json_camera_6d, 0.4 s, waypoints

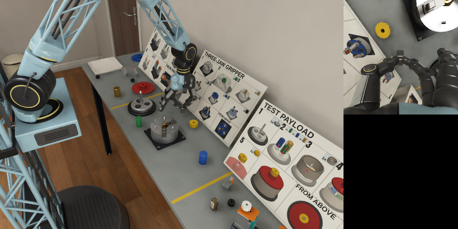R 50 -48 1225, 0 79 61, -100 0 0, 4, tips 0 -16 175, 30 100 174, 0 11 177, -30 100 174. Camera 784, 0 -79 -61
{"arm": {"position": [0.050, -0.048, 1.225], "rotation": [-0.001, 0.612, -0.791, -1.000, -0.004, -0.001], "gripper": 0.004, "thumb": [0.000, -0.016, 0.175], "index": [0.030, 0.100, 0.174], "middle": [0.000, 0.011, 0.177], "ring": [-0.030, 0.100, 0.174]}}

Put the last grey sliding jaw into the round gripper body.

{"arm": {"position": [0.050, -0.052, 1.221], "rotation": [0.000, 0.611, -0.792, -1.000, -0.004, -0.003], "gripper": 0.000, "thumb": [0.000, 0.001, 0.167], "index": [0.030, 0.098, 0.175], "middle": [0.000, -0.015, 0.163], "ring": [-0.030, 0.095, 0.176]}}
